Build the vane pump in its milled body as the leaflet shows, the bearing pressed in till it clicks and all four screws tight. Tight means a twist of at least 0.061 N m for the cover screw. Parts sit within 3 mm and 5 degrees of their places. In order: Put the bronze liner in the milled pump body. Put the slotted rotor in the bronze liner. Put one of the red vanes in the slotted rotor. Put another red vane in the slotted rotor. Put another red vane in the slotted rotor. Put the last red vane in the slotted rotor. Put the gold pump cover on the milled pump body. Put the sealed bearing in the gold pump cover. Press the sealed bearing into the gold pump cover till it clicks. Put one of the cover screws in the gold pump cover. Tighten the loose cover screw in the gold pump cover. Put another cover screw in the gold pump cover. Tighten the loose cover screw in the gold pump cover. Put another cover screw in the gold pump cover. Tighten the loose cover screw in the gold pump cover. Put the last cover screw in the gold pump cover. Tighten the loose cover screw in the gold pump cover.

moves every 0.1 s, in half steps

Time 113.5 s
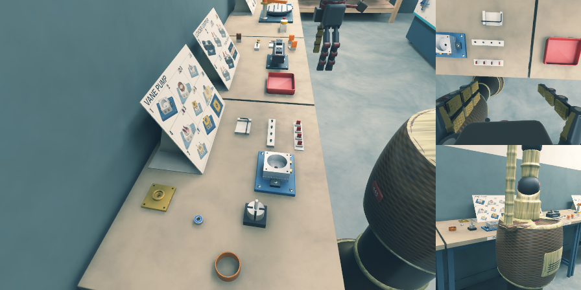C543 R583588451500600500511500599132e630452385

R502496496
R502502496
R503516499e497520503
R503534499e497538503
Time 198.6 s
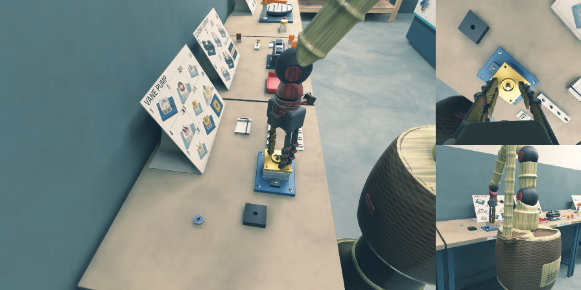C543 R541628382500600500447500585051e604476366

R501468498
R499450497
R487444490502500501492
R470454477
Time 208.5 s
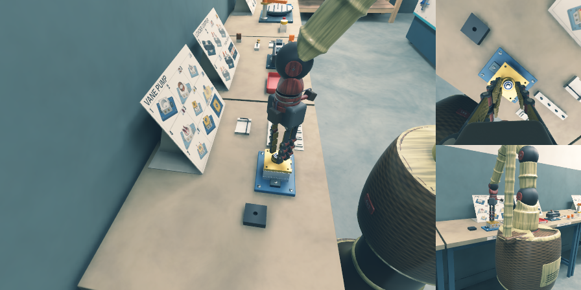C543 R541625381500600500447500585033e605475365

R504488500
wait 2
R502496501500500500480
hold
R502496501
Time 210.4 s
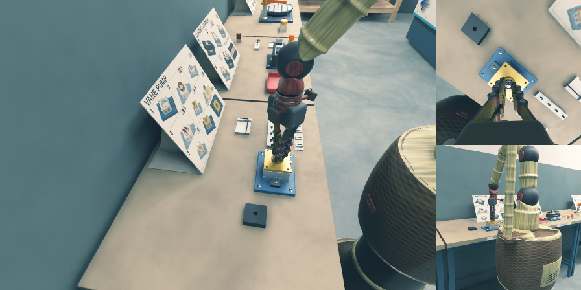C543 R541625381500600500447500585013e605475366

R502528501
hold
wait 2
R502524501
R502518501
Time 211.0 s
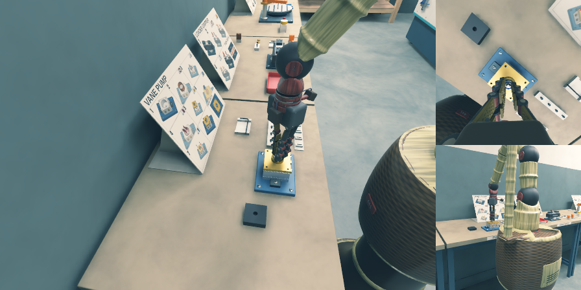C543 R541625381500600500447500585013e604475366

R502508501
R502500501
R502494501501500503500
R504490500
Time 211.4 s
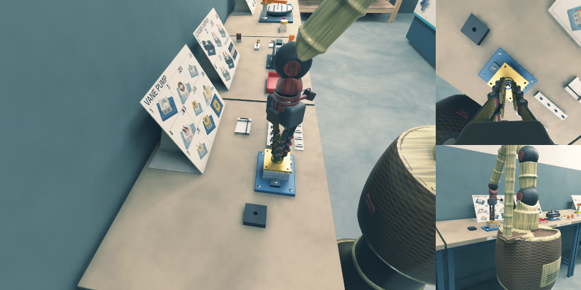C543 R540625382501600500447500585013e605475365

R507482499
R506476500
R503464508
R502456516
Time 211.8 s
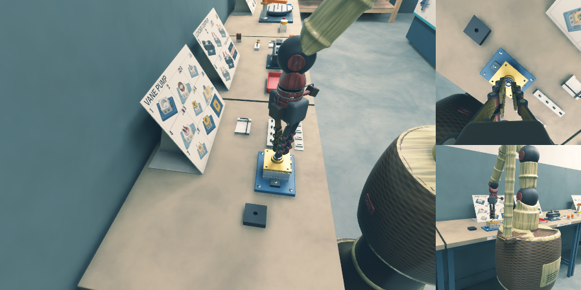C543 R541620382500600501447499585013e609472365

R502466531500490500500
R504488549500478500500
R505516567500460500500
R504534580500444500500
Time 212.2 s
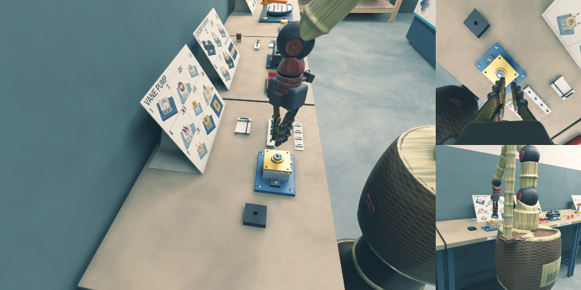C543 R541618391499600500434499576013e610472368

R507544585501432498500
R506544587502430501500
R508542577502440501500
R506536565502452501500
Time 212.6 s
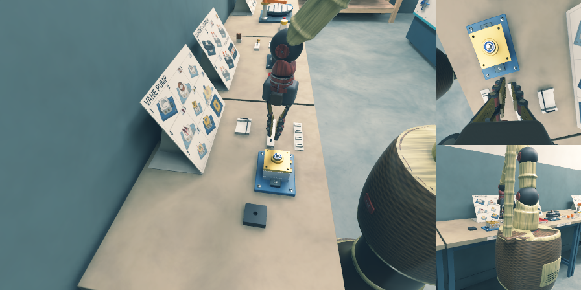C543 R542627409500600499407500538013e603478378

R504536543504470502500
R503534525504486502500
R503526510
R501516503
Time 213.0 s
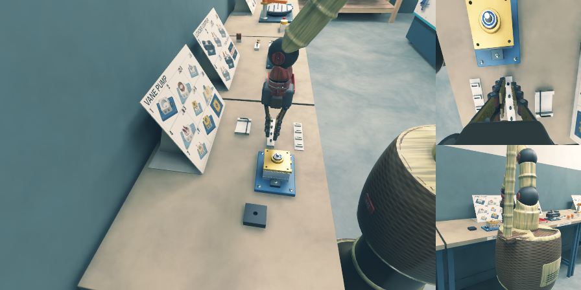C543 R542634415500600500403500524013e599483384

hold
hold
hold
hold
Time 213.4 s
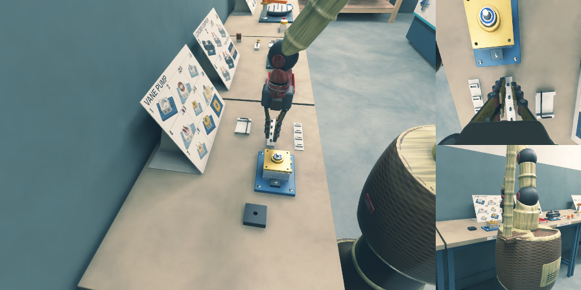C543 R542636415499600500403499524013e599483384

hold
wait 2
R502498496
hold
hold
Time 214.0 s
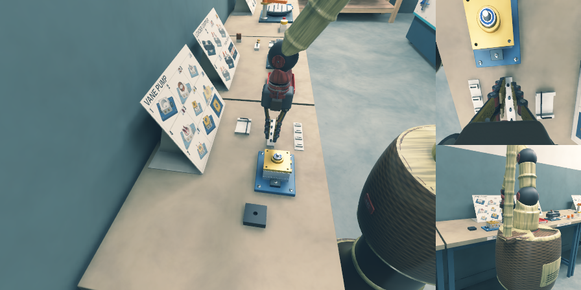C543 R542636415499600500403499524013e598483384

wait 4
R503502497
R503508497
R503516497
R503518499
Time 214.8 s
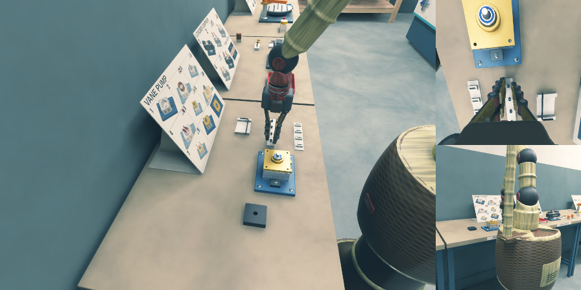C543 R542638415499600500403499524013e597484384

R503516499
R503510499
R503504499500500500500
hold
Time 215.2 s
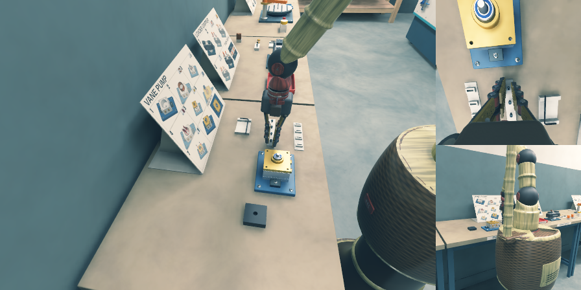C543 R542641415500600500403500524013e596486385

hold
R501496498500500500487
hold
hold
hold
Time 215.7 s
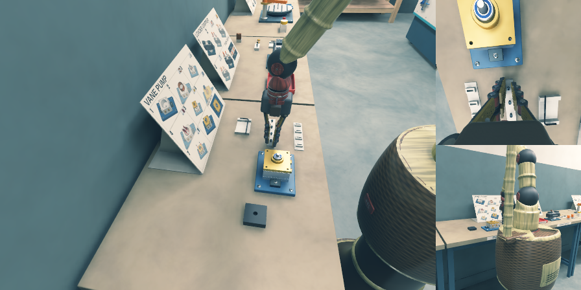C543 R542641415500600500403500524013e596486385

hold
hold
hold
hold
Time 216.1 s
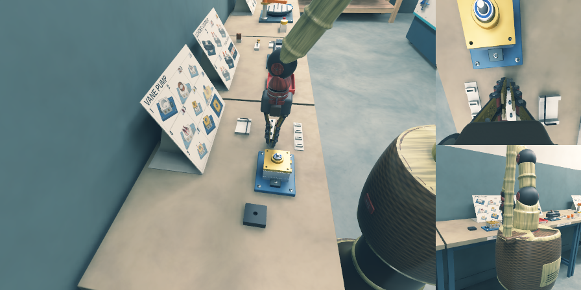C543 R542641415500600500403500524008e596486385

hold
hold
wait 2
R503488499
R503476497
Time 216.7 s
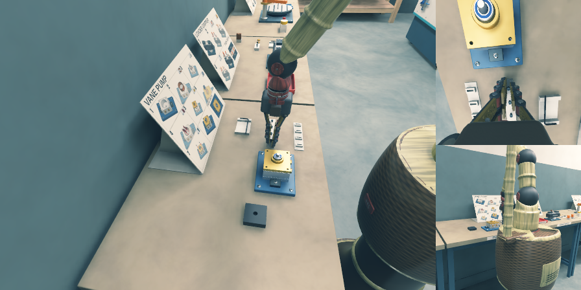C543 R542641415500600500403500524007e596486385

R503456493
R504440484500498500500
R505430461500486500500
R507430436501470498500
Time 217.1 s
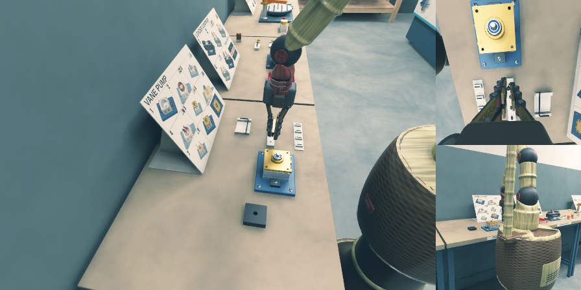C543 R542632413499600500403499523007e603479380

R511440414501454498500
R513448404498444499500
R512454401498440499500
R511456403498440499500
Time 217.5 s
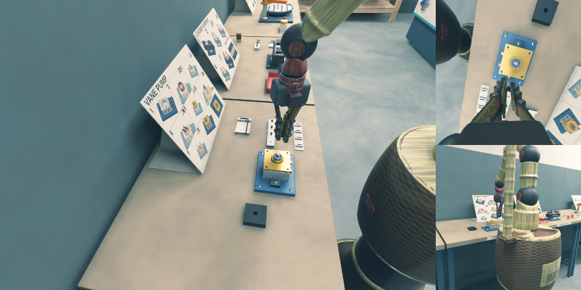C543 R545618392499600501401500483007e612471368

R512462408498444499500
R511472414496452498500
R510498427496468498500
R507524445498482499500
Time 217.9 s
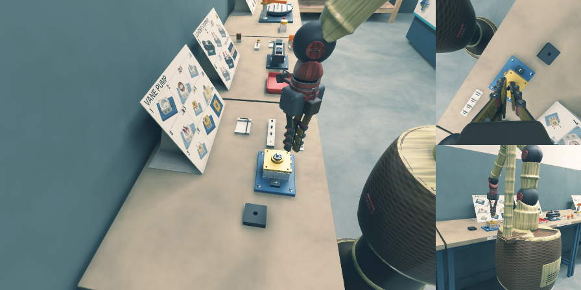C543 R547613374500600501412500452007e618468360

R505542467
R503542486
R503532497
R504518500
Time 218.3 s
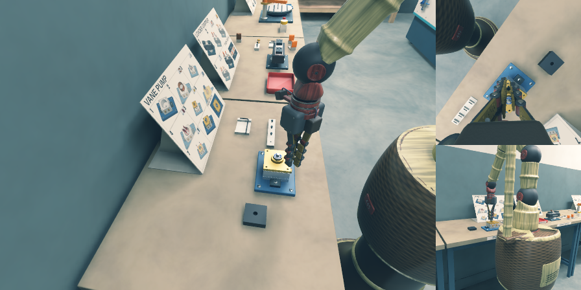C543 R547622370500600500414500449007e613471360

R504506500
hold
R502498501
hold
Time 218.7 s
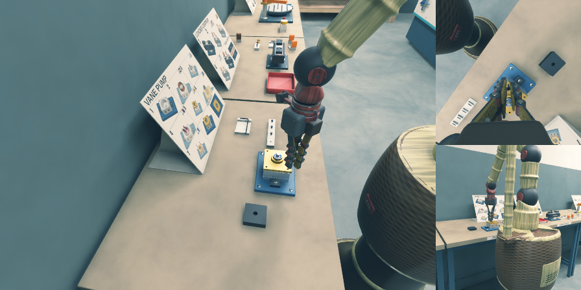C543 R548623370500600500414500449007e612472360

Re488500502
hold
hold
hold
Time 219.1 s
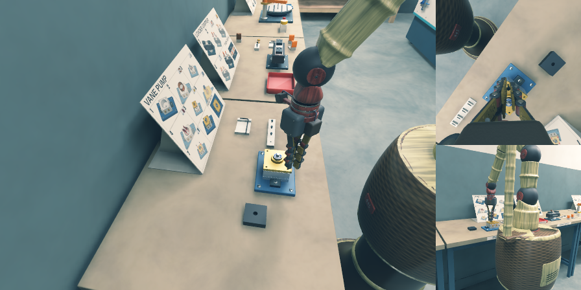C543 R547623370500600500414500449007e611471360

hold
hold
R503496503
hold
hold
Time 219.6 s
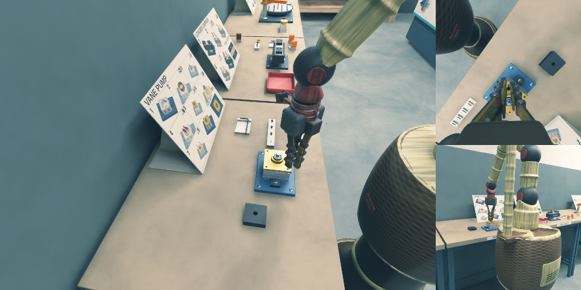C543 R547623370500600500414500449007e611471360

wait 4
R501504503
R501510503
R501514503
R501512503
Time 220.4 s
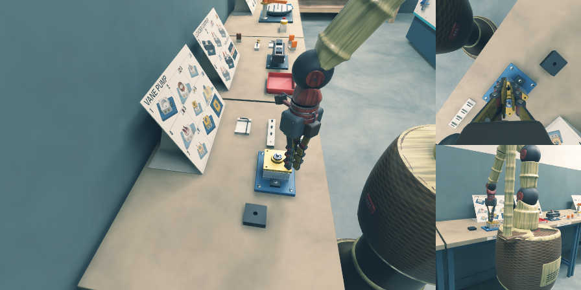C543 R547625370500600500414500449007e610472360

R504510502
R504510502
R504510502
R501508503
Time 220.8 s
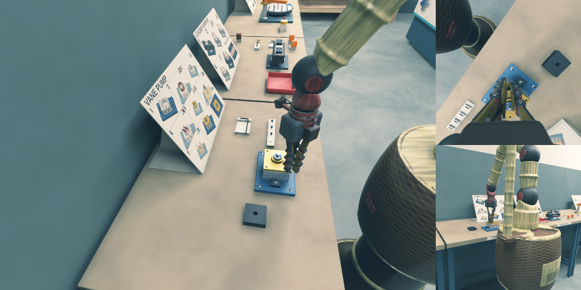C543 R547628370500600500414500449007e608473361

hold
hold
hold
R501500503500502500500
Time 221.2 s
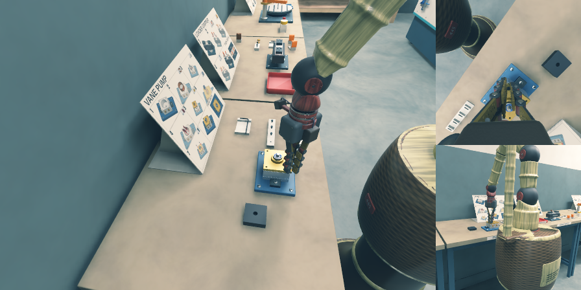C543 R547629370500600500414500449007e607474361

R501500503500518500500
R499500502500536500500
R497500501500560500500
R497500501499576502500
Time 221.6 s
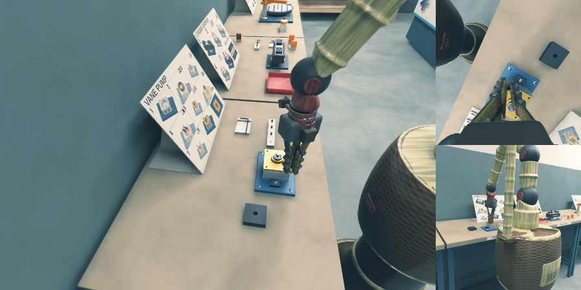C543 R547629370500600500404500472007e607474361

R497498503499584502500
R497498503499586502500
R497498503500588500500
R496498505500588500500
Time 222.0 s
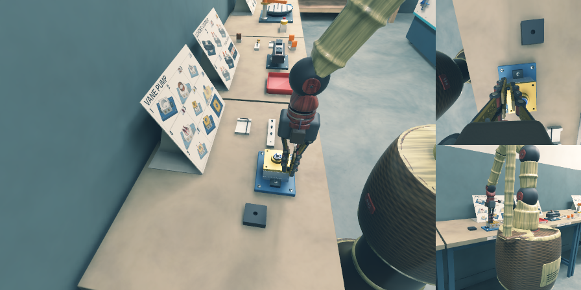C543 R546629370500600500406500533007e606474361

R496498505499586502500
R498498506499584502500
R498498506499570502500
R498498506500550500510
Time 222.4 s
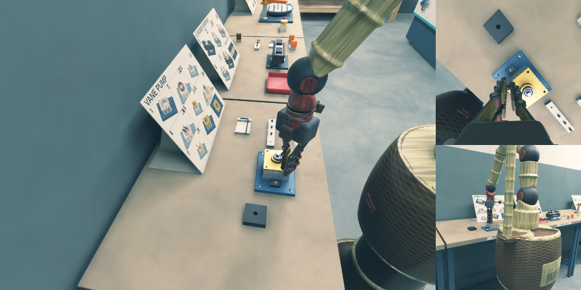C543 R545629370500600500439500579007e606474361

R498498504500526500506
R500498504499510502500
hold
R501498503
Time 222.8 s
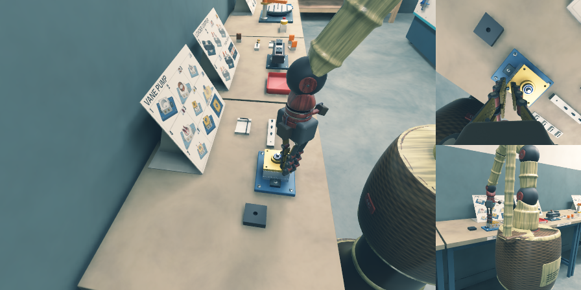C543 R545629371500600500449500586013e606474361

hold
hold
hold
hold
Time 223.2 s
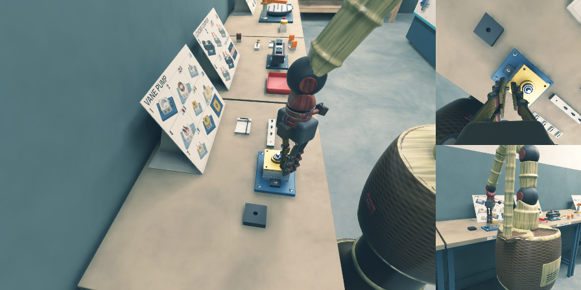C543 R545629371500600500449500586013e606474361

hold
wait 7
R502498494
R506496490
R520496499
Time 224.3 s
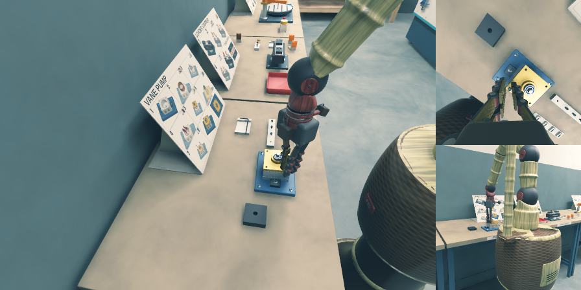C543 R545629370500600500449500586014e606474361

R531496515
R533498526
R522498531
R493498512
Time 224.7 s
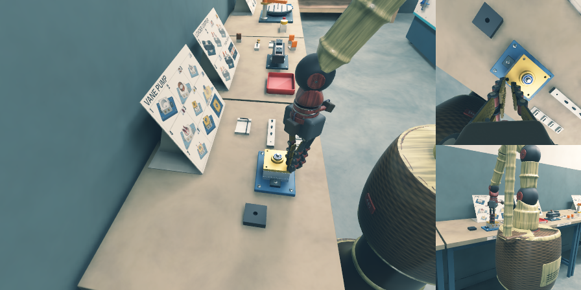C543 R550629374500600499449500586014e609473362

R468498489
R453496479
R455496477
R483496482
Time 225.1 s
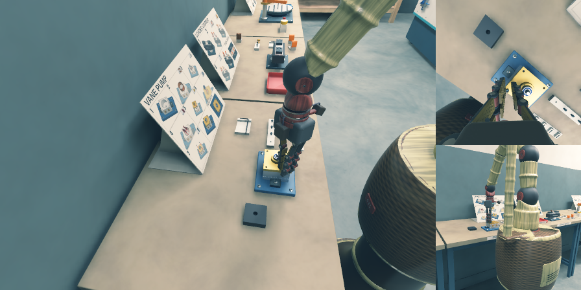C543 R543629370501600500449501586014e604475361

R514496493
R539496505
R543496517
R536498528
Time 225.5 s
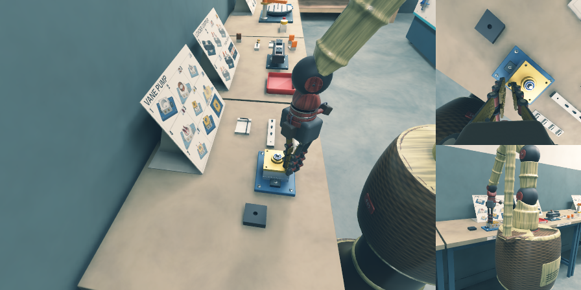C543 R547629371499600500449500586014e608473361

R520498530
R491498511
R468498489501500498500
R453498479
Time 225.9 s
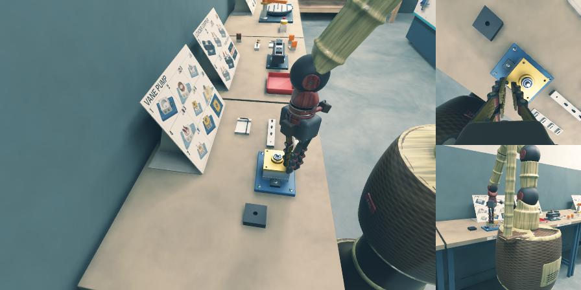C543 R548629373501600499449501586014e607474362

R455496477
R483496482
R509496489
R535498504
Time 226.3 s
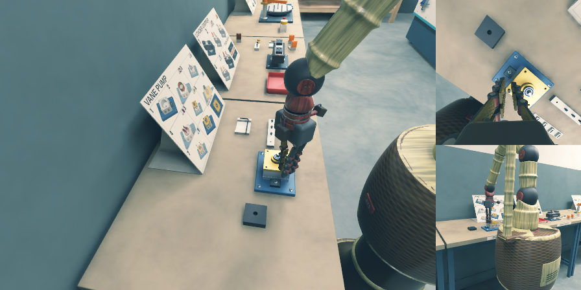C543 R545629369500600500449500586013e605475361

R543496517
R538496528
R522498531
R491498511
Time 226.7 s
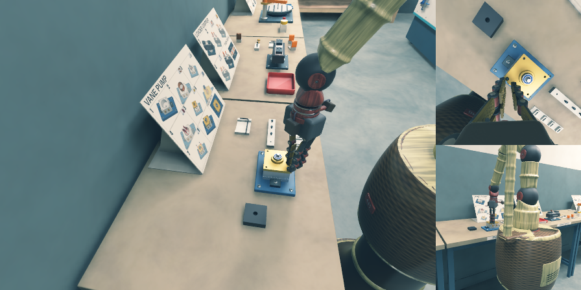C543 R550629374500600500449500586014e609473362

R468498489
R453498479
R455496477
R483496482
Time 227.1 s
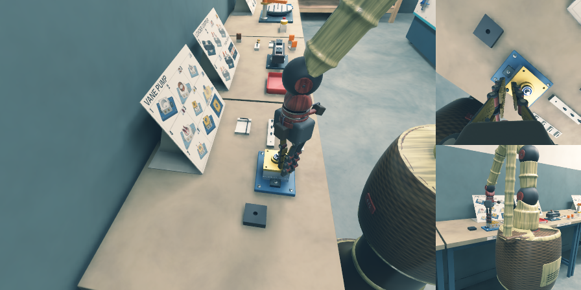C543 R543629370501600500449501586014e604475361

R515498491
R537498504
R543496517
R536498528
